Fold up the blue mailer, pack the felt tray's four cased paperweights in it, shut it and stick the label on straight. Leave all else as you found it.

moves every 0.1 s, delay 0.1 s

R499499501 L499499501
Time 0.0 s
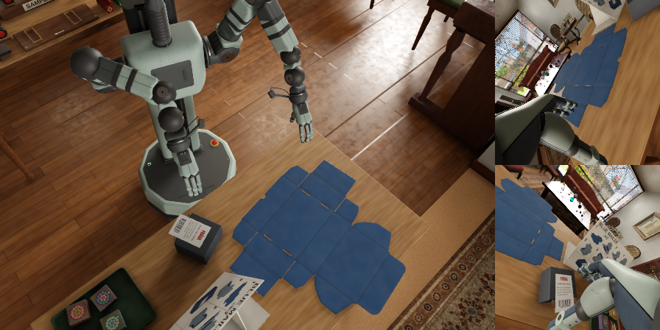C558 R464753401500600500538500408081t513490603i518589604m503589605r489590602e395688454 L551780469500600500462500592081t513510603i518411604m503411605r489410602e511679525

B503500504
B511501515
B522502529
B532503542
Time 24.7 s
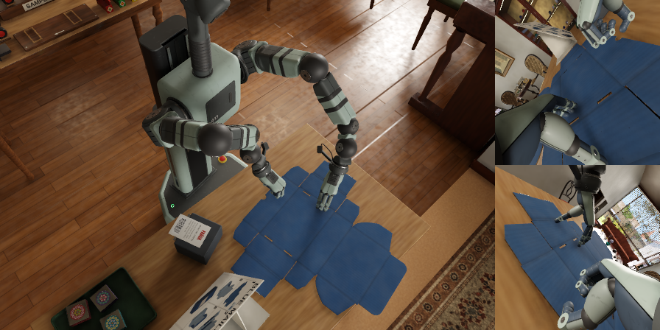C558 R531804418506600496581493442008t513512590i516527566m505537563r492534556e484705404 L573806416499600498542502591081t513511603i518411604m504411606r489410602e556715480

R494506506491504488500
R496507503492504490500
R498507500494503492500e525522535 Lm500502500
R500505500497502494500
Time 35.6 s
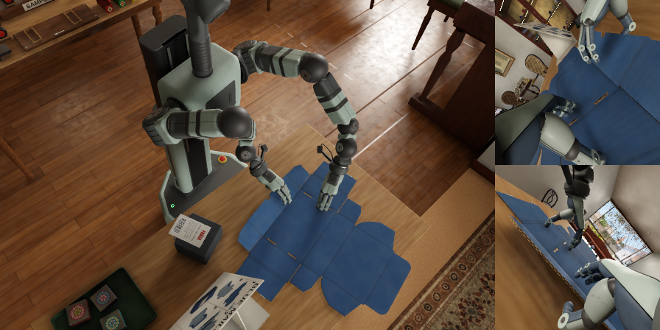C558 R534805416521596483574472439059t513512590i518576606m503589605r490583602e495708419 L574806416500600498542502591081t513506603i518411604m504410605r489410602e556715480

R505496495500500501500i500506499r500506500
R505493496501500501500i500505499
R505491496502500502500i500505499
R504491497502500503500i500503500
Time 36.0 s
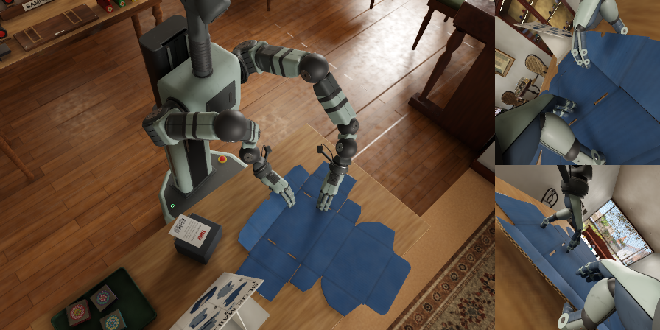C558 R536803414520597483575474439062t513511590i518583605m503589605r490589602e492706415 L574806416499600498542502591081t513506603i518411604m504410605r489410602e556715480

R505491496503500503500i500502500
R507490496504500504500i500503499
R507491495504500505500i500503499
R508491494504500504500i500503499
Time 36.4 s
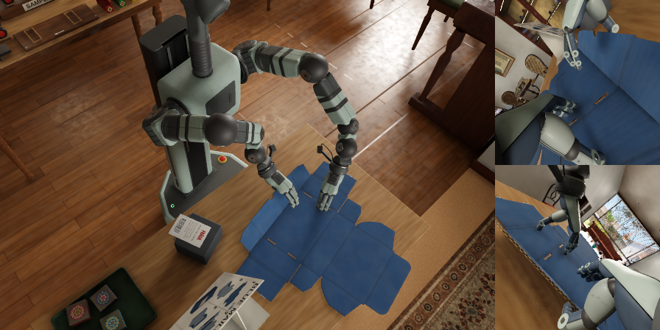C558 R539800412515598488576481438065t513511591i518587605m503589605r490590602e486703410 L574806416500600498542502591081t513506603i518411604m504410605r489410602e556715480

R509492493503500504500
R509493492503500504500
R510494492504500505500
R511495492504500505500
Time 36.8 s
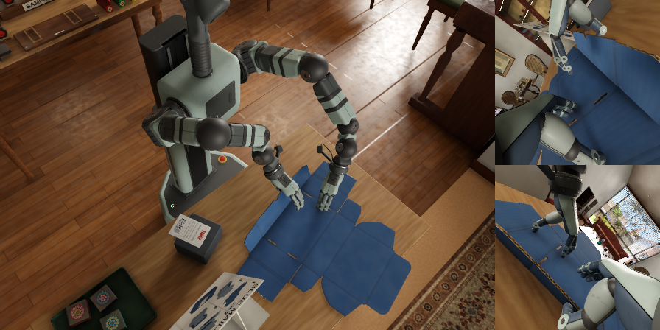C558 R542797409508599493577489437066t513510591i518589604m503589605r490590602e482702405 L574806416500600498542502591081t513506603i518411604m503410605r489410602e556715480

R512497492504500504500 Lm501502500
R512498492504500504500
R512499492504500504500
R511501492504500504500
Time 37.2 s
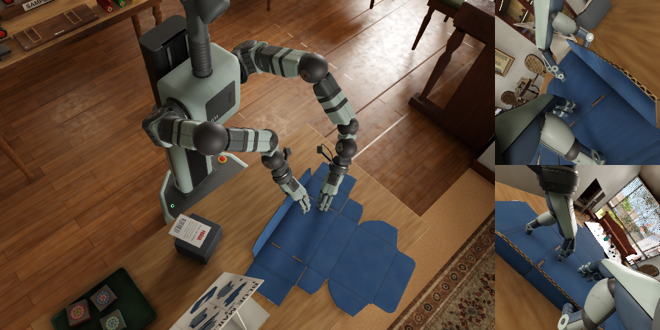C558 R547796406501600499578498437066t512510591i518589604m503589605r490590602e480703402 L573806416500600498542502591081t513506603i518411604m504410605r489410602e556715480

R509502492503500504500
R509503493503501504500
R508504495503501504500e506510497
R507504496502500503500
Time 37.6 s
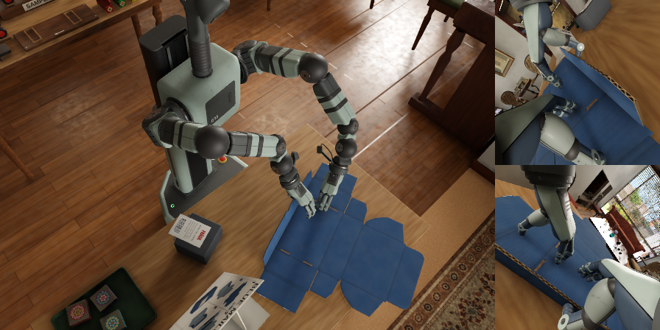C558 R551797403495600504577506437066t512510591i518589604m503589605r490590602e481705401 L573806416500600498542502591081t513506603i518411604m504410605r489410602e556715480

R506504496502500502500
R504504497 Lm500501501
R502503498501501501500
hold
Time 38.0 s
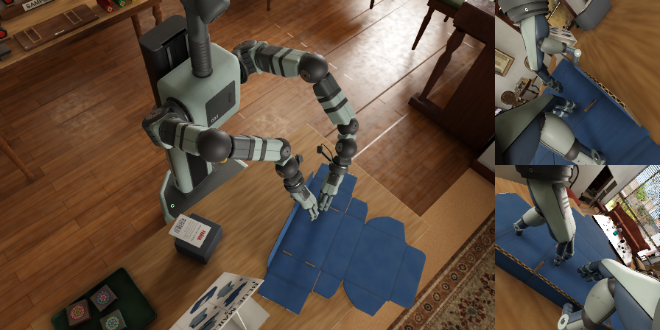C558 R553798402493600507577510437066t513510591i518589604m503589605r490590602e482708400 L573806416500600498542502591081t513506603i518411604m503411605r489410602e556715480

R497499502499500499500
R493497505497500497500
R490495507496500496500 Lm501501501
R489494509496500496500
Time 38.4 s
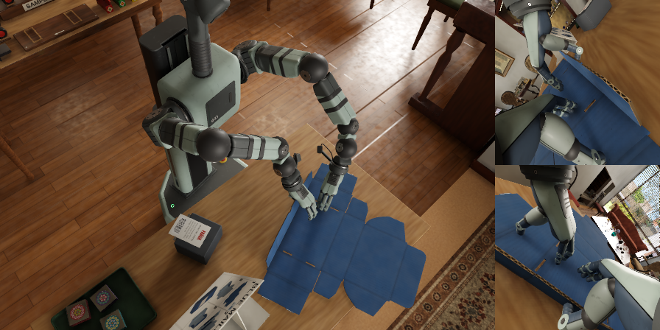C558 R551797403495600504577507437066t513511591i518589604m503589605r490590602e482707400 L573806416499600498542502591081t514506603i518411604m503410605r489410602e556715480

R487495510496501495500
R486497511495501494500
R485499511495500494500
R486501511496500495500
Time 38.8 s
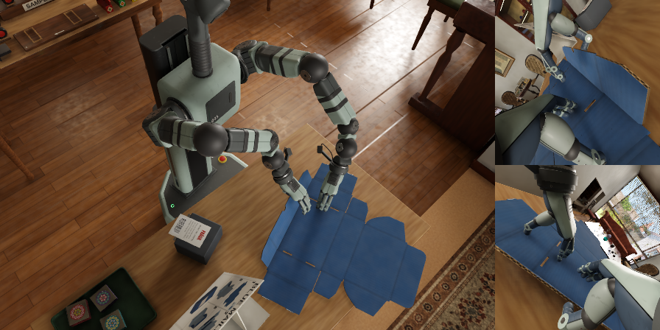C558 R546796407503600497577496437066t513511591i518589604m503589605r490590602e480703402 L574806416499600498542502591081t514506603i518411604m503410605r489410602e556715480

R487503510496500495500
R489504509496500496500
R492503505
R497501502499500499500 Lt499500500
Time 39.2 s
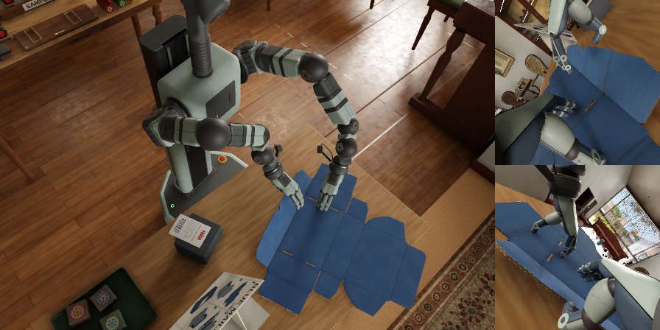C558 R541797410510599492577487437065t513512590i518589604m503589605r490590602e482702405 L574806416499600498542502591081t514506603i518411604m503410605r489410602e556715480

hold
hold
hold
R499500500
hold
Lm501501500
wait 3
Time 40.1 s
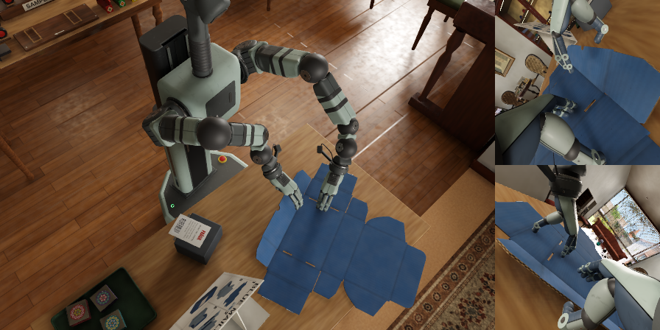C558 R541797410510599491577486437065t513512590i518589604m503589605r490590602e482702406 L573806416499600498542502591081t513506603i518411604m503410605r489410602e556715480

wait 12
Lt499500500m501501501
hold
hold
hold
hold
hold
R494500496500498499500 L499495501
R488500491499497498500 L499489501
R486500488498496497500 L499488497501498499500t499503501
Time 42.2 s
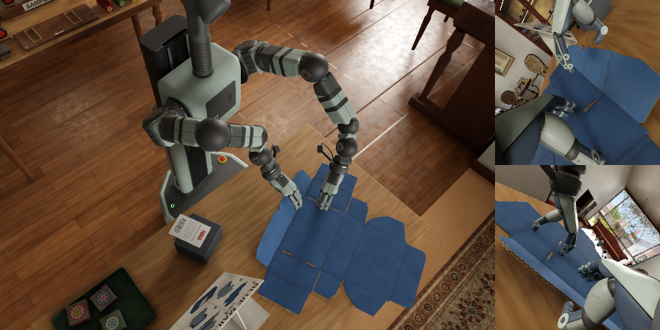C558 R540797409511599491578486439065t513512590i518589604m503589605r490590602e481702404 L574805416499600498542502591081t513506603i518411604m504411606r489410602e556715480

R487501489498496497500 L499492495502496499500t500504501m499499500
R489502488498496497500e485507480 L500495491502494499500t500503500m499499499
R490503488498495497500 L502497486502494499500
R491503488498495497500 L502498481502494499500
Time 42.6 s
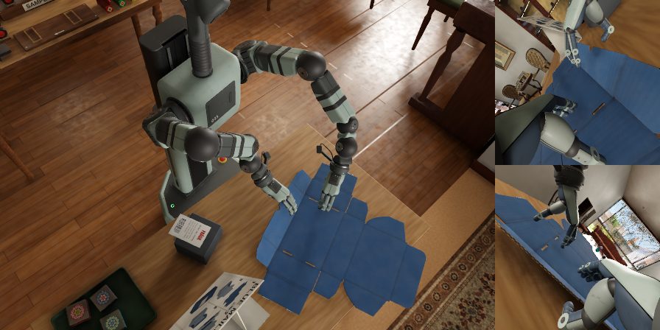C558 R535798404516598489581480444065t513512590i518589604m504589605r490590602e475703398 L574802413500600501536499593081t512510603i518411604m503411605r489410602e554712480

R492503488498495497500 L502499479503493499500
R493504487498496496500 L502499478503492499500
R493505486497496496500 L500499478502493499500
R495506486497496495500 L498500480501495499500
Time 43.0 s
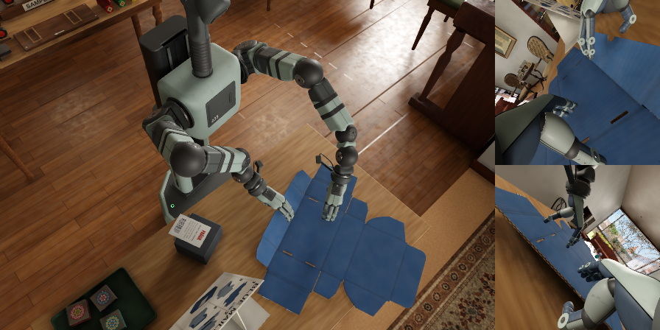C558 R532800398522597487583474451065t513512590i518589604m504589605r490590602e466707389 L575802403501600505526494596081t512510603i518411604m503410605r489410602e552716475

R498507487497496495500 L496502483501497499500
R501505489498497496500 L496505488
R505502492498499497500 L496507493
R508500495 L498508498
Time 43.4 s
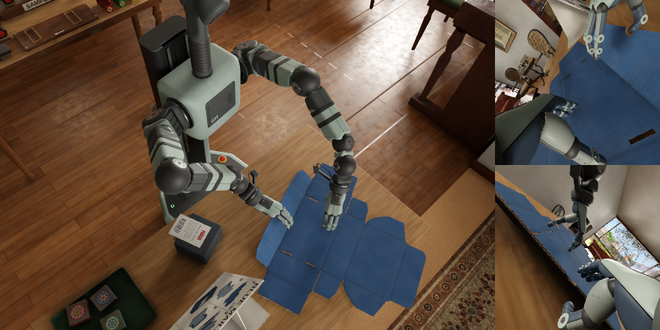C558 R532802392529595485583467456065t513512590i518589604m504589605r490590602e456714381 L574804396502600507522493597081t512510603i518411604m503410605r489410602e550721472

R509500498499500499500 L500507500
L500505502
hold
hold
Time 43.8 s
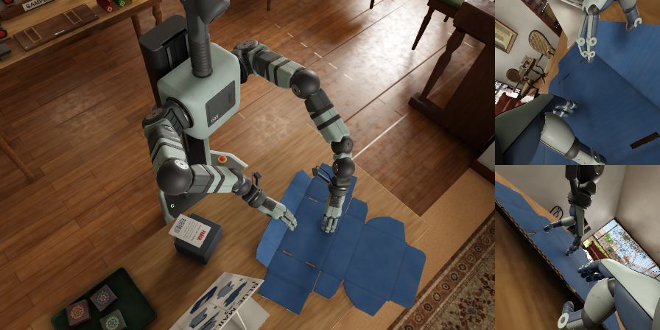C558 R534803391530594484583466456065t513512590i518589604m504589605r490590602e457715380 L573805396502600506522494597081t512510603i518411604m504410604r489410602e550723471

Lm499500501
hold
R501498500
R503494499 Lm499499501
R505490498
R507489498 Lm499499501
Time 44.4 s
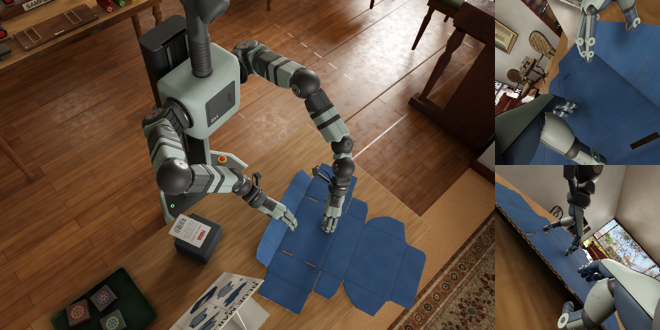C558 R535802390530594484583466456065t513512590i518589604m504589605r490590602e457715381 L573805395502600505522494597081t512510603i518411604m504411605r489410602e550723471

R508490497 L500504502
R509490496
R510490495e499499500 Lm498498501
R510491495
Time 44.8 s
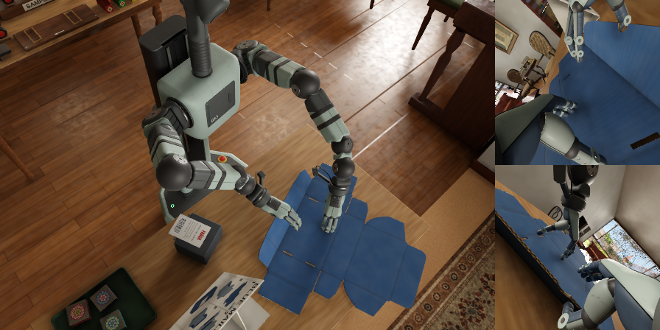C558 R538798389530594484583466456065t513511591i518589604m504589605r490590602e457712382 L574805395502600505522495597081t512510603i518411604m504411605r489410602e550723471

R511493495
R512493495
R513495495
R513496494
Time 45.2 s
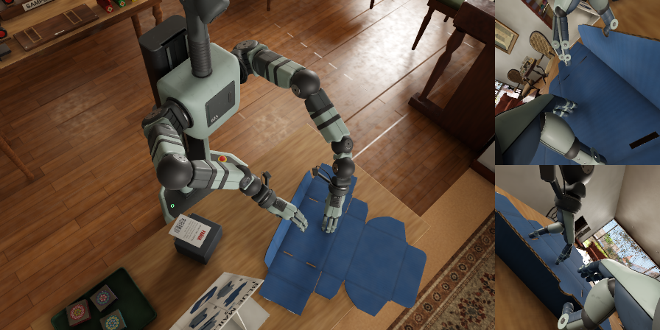C558 R542795386530594484583466456066t513511591i518589604m504589605r490590602e458712382 L574805395502600505522495597081t512510603i518411604m502409606r489410602e550723471

R511498495 Lm501501500
R507498498
Lm502502500
Lm503502501
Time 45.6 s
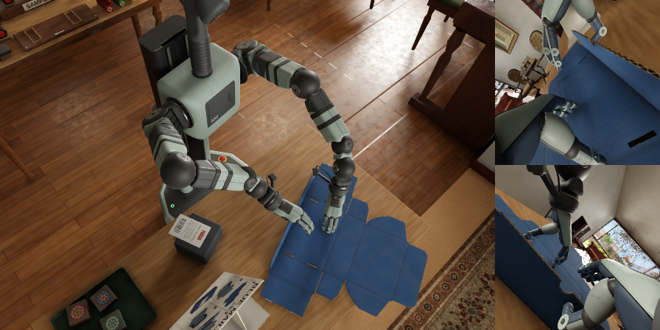C558 R547794384530594484583466456066t512510591i518589604m504589605r490590602e460712383 L574805395502600505522495597081t512510603i518411604m501408605r489410602e550723471

Lm503503501
R501499500500499500500 Lm503503501
R504499497500498500500 Lm503504501
R507500494500498499500 Lm503504501
R510501494
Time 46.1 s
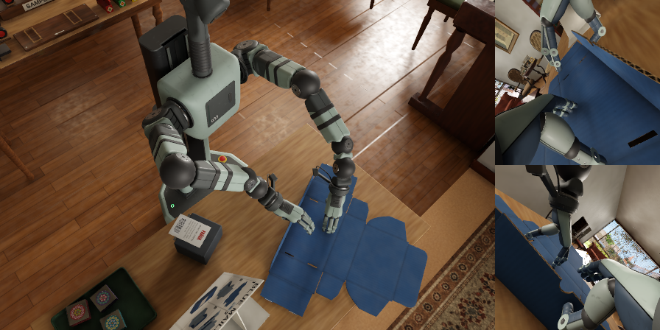C558 R547793383530594484584466457066t513510591i518589604m504589605r490590602e460712383 L574805395502600505522495597081t512510603i518411604m502408605r489410602e550723471

R512502495 Lm503505501
R513502495
R513504495
R513506495
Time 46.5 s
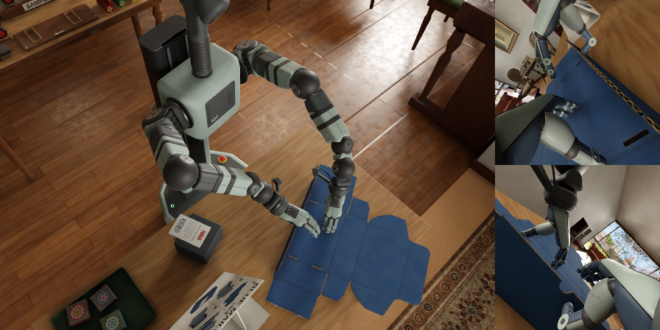C558 R552794380531594485584466458066t513510591i518589604m504589605r490590602e462713383 L574805395502600505522495597081t512510603i518411604m504409605r489410602e550723471

R512507495
R511509495 Lm501505502
R510510496
R509510496
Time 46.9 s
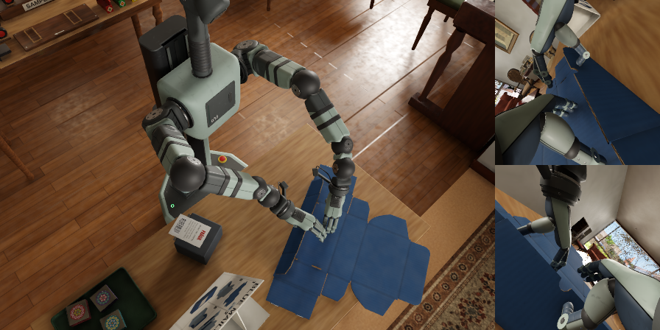C558 R557797378531594485584466458066t513511590i518589604m504589605r490590602e466716383 L574805395502600505522494597081t512510603i518411604m504409605r489410602e550723471

R507510497
R506512497 Lm500504501
R506514497
R505516497500500501500
